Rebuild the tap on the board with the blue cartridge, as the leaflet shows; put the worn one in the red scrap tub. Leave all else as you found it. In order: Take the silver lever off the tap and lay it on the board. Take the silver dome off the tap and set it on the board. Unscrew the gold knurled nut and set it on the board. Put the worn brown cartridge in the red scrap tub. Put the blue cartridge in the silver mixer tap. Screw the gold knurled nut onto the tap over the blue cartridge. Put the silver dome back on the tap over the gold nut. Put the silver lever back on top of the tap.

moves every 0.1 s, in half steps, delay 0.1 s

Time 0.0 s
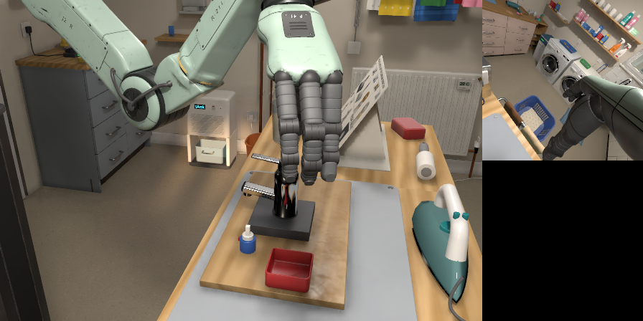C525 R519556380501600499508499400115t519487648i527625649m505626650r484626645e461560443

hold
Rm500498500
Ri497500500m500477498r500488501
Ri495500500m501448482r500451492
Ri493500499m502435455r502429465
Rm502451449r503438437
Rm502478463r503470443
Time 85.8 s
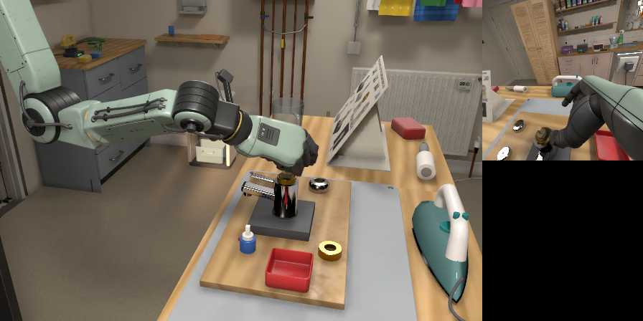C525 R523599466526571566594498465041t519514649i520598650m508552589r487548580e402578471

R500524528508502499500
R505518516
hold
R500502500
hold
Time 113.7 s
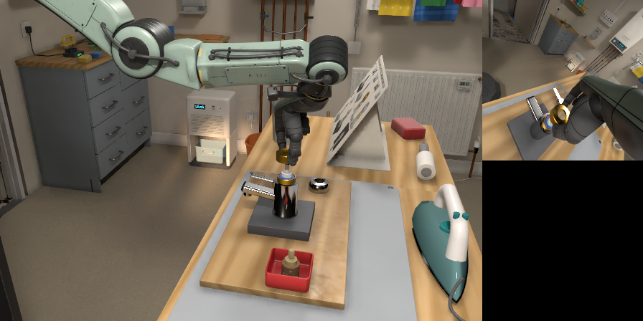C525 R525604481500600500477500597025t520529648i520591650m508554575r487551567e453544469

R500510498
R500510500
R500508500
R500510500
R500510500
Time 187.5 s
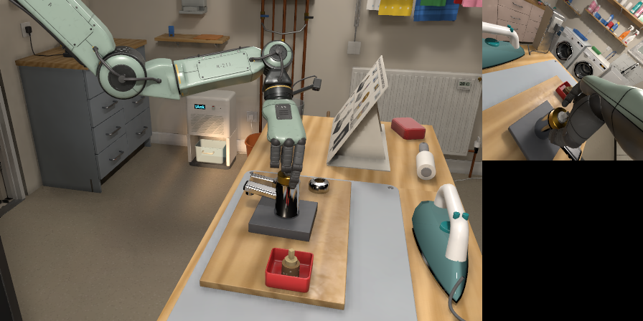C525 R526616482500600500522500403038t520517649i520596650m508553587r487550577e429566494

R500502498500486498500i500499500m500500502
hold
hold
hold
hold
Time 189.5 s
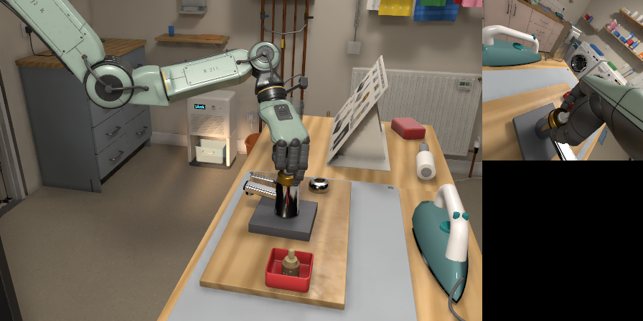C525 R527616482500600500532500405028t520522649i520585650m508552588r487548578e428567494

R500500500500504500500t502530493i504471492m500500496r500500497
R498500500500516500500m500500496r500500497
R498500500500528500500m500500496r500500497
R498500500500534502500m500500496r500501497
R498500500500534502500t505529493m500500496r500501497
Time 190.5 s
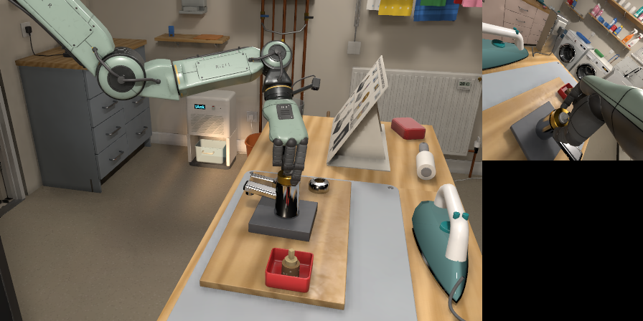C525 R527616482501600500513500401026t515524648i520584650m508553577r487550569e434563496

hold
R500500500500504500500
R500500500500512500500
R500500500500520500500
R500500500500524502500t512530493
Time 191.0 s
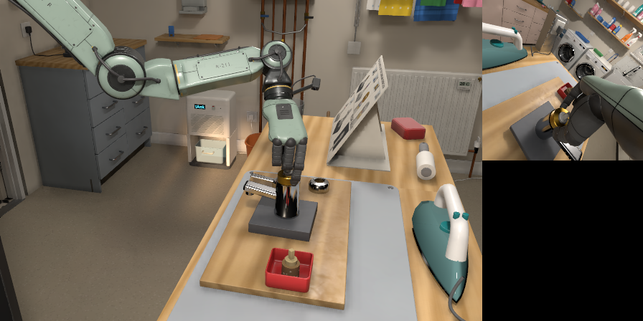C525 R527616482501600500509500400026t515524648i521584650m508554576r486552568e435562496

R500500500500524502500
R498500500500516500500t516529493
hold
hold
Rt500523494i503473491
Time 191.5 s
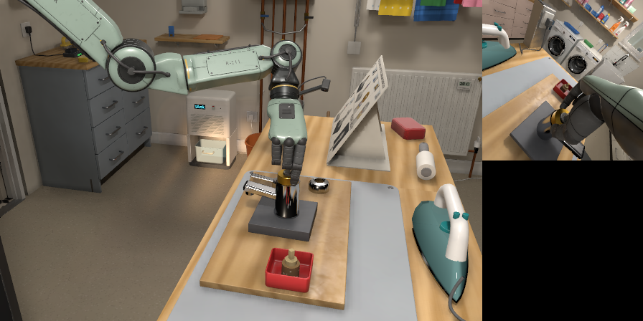C525 R528616482501600500495500400021t526528648i522583650m508554576r486552568e440558497

Rt499516496i501480494
R494498500t500505499i500494499
Rt501500500i500501500
R492498503t501500500
Rt501500500i500501500
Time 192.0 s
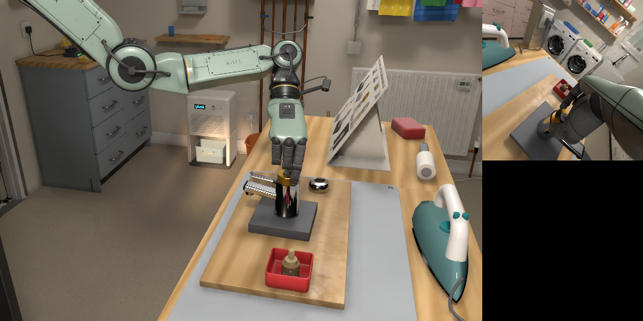C525 R528616482500600500495500400024t527527648i522585650m508554576r486552568e440558497

Rt499500500
Rt499497500i500501500
R498496500t496492500i499506500m500499505r500498504
R500490500t493487500i498511499m500499507r501497507
R500476500t493487500i498513499m500500507r501497508
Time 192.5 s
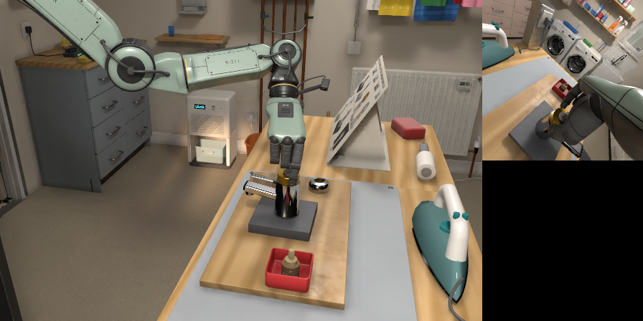C525 R527615482500600500495500400031t526521648i521590650m508553578r486551570e440558497

R500464502t496489500i499512500m499500507r500499507
R503458514501496492500t498491500i500510500m499500506r500500505
R508458532505490482500m500499506
R512474555506484470500i500503500r500500502
R515498573507478459500
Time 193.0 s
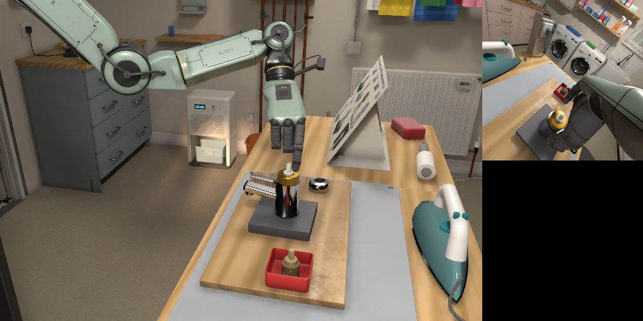C525 R529605487510599502500503400054t520506649i520606650m508553588r487549579e437560498

R515522577509476453500
R515540571511476451500
R512552555511476451500
R509560540511476453500
R506564534509478457500
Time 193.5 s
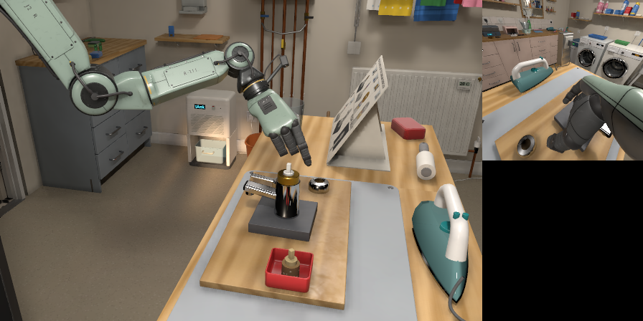C525 R535613506549586517524505403055t520506649i520607650m508552589r486549580e417572499

R506566532509480459500
R506566530509480461500
R510564529508484467500
R518558527507488478500
R521546521503492488500
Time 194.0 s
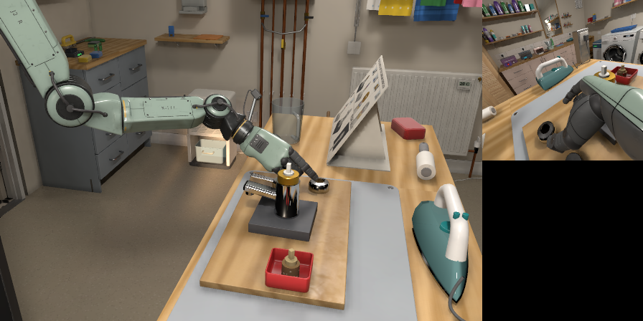C525 R539630515570564532541501409055t520506649i520607650m508552589r486549580e404578495

R521534515
R513518509
hold
hold
hold
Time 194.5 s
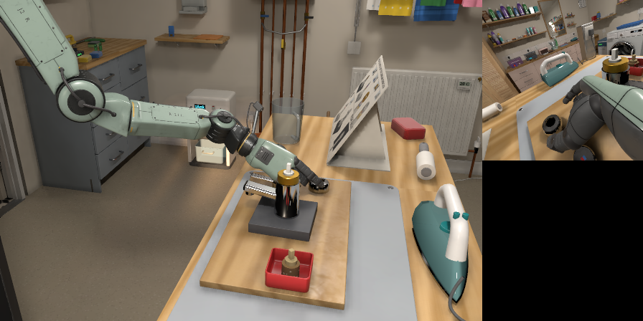C525 R543635518571561534543500410055t520506649i520607650m508552589r486549580e410576497

hold
hold
R502502500
R502502500
hold
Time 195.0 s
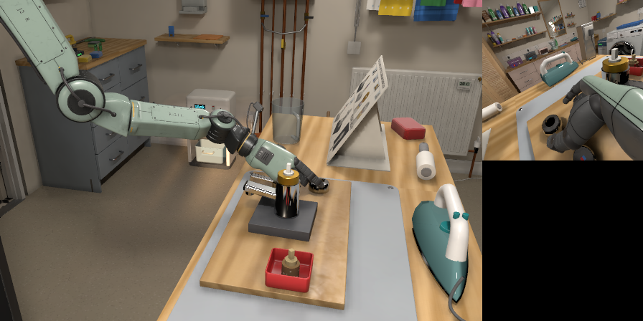C525 R543636517571561534543500410055t520506649i520607650m508552589r486549580e410576497

hold
R512512505t500504500i500497500
R525526512t500506500i500495500
R529530516t500506500i500495500
R527532514t500505500i500495500
R523526511t500505500i500495500
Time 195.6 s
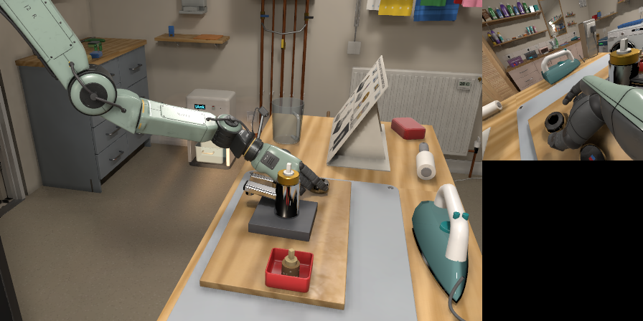C525 R548641520571561534544500410047t520511649i520602650m508552589r486549580e421570501

R516520507i500495500
R508510503t500504500i500495500
R502502502t500504500i500495500
R500502500t500504500i500495500
Rt500504500i500495500
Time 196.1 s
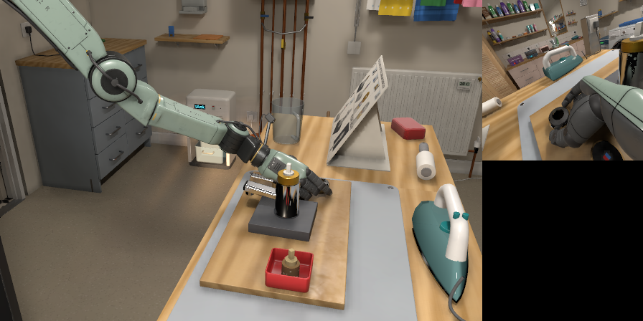C525 R551645521571561534544500410038t520517649i520595650m508552589r486549580e427566504

Rt500504500i500495500
Rt500504500i500495500
Rt500502500i500497500
Rt500510499i501490499m500500497r500500498
Rt501518497i502483497m500499496r500500496
Rt501520496i502481496
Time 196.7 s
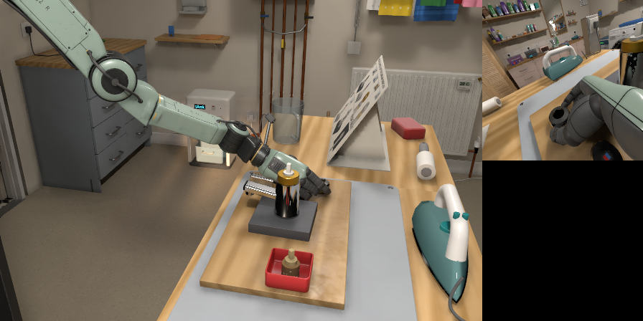C525 R551645521571562534544500410032t520520649i520590650m508552589r486549579e427566504

Rt501522496i503479495m500500496r500500496
Rm500500496r500500497
Rm500500496r500500497
Rm500500496r500501497
R500498500
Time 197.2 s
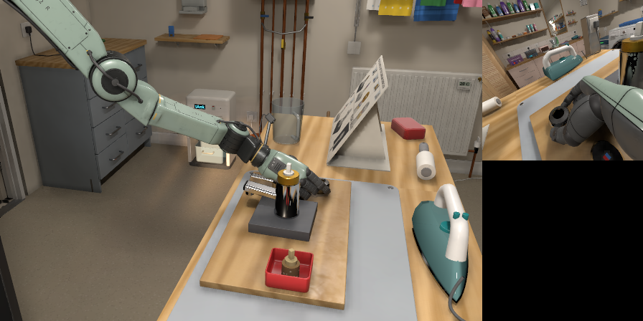C525 R551645521571562534544500410030t520521649i520589650m508552582r486549574e427566504

R500484500i502480496m500500496r500501497
R500466500
R495452492t501522496m500501497r500501497
R489442485
R485438479
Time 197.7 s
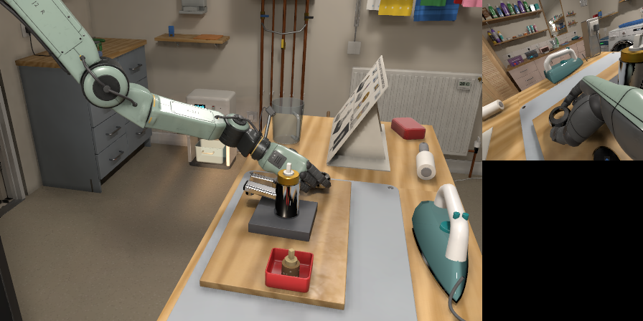C525 R550638521571562534543500410030t520521649i520589650m508552577r486550570e421570501

R484434475m500501499r500501499
R484430471
R482422465
R477416459
R473416456
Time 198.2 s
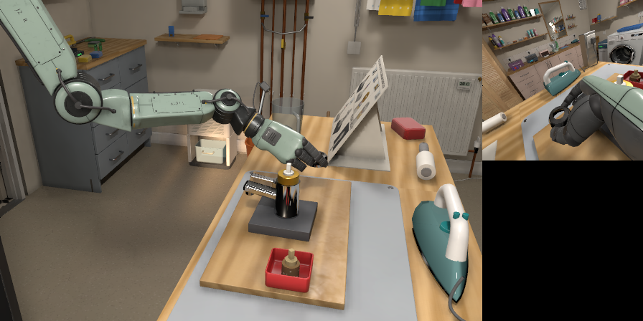C525 R546619513571562534543500410031t520521649i519589650m508554576r486552568e408577495

R468424448
R464442436
R457462427
R452482419
R452496419
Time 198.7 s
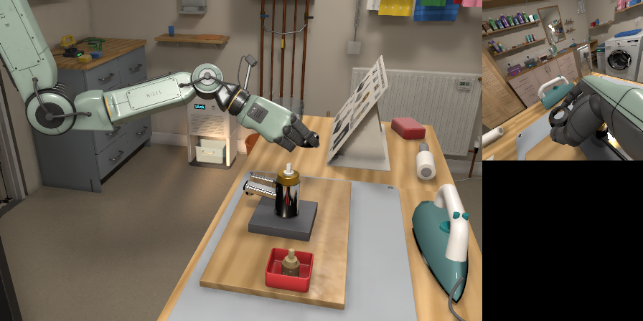C525 R536601497571562535544500410031t520521649i519589650m508554576r486552568e395581488

R457502429
R468506448
R482516471
R495522490
R500516498500502500500
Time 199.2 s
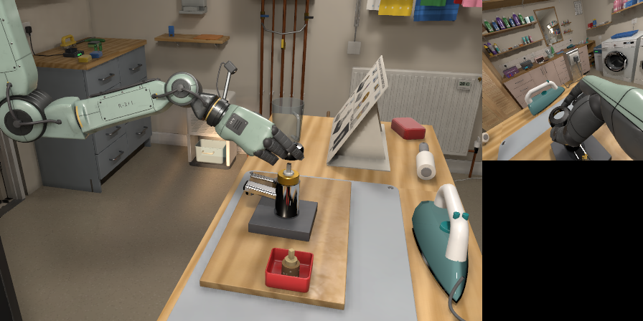C525 R525602481571561535544500410031t520521649i519589650m508554576r486552568e384582485

hold
hold
hold
hold
hold
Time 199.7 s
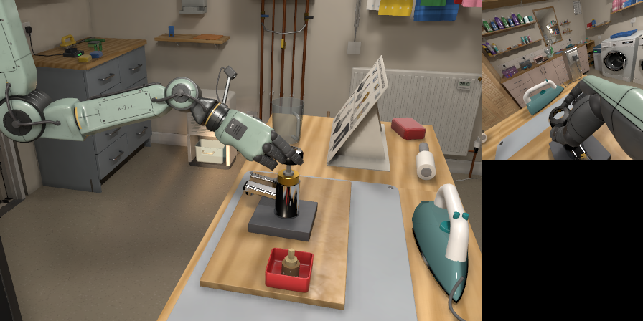C525 R525604481571561534543500410031t520521649i519589650m508554576r486552568e384583485

R500498500
hold
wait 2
R498504502
R498506504
R498508504
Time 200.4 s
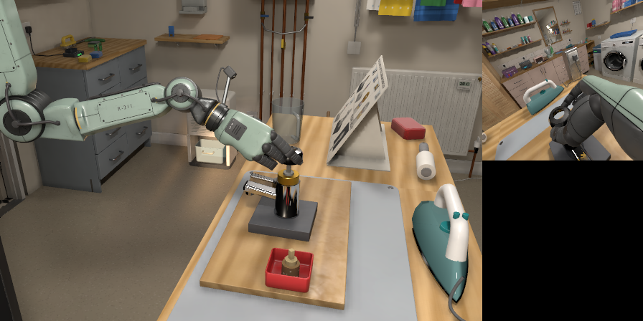C525 R525604481571561534543500410031t520521649i519589650m508554576r486552568e384583485

R500510502
R500510500
R500510500
R500510500
R500510500
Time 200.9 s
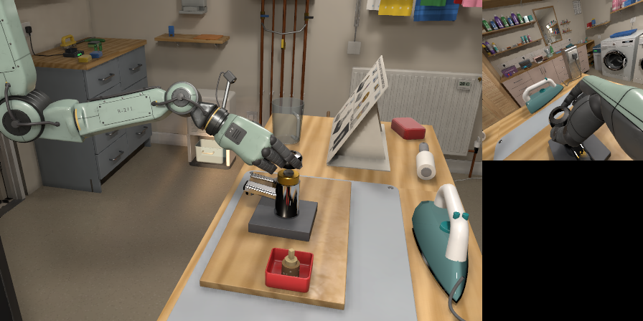C525 R525607481571561534543500410031t520521649i519589650m508554576r486552568e383583485

R500510500
R500510500
R500510500
R498510500
R498510500
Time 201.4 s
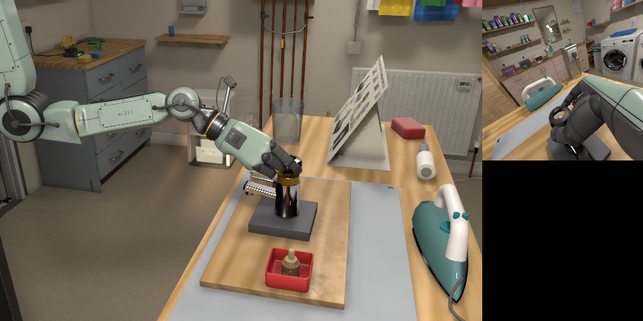C525 R525610481571561534543500410031t520521649i519589650m508554576r486552568e383583485

R500510500
R500510500
R500510500
R500512500
R500510500
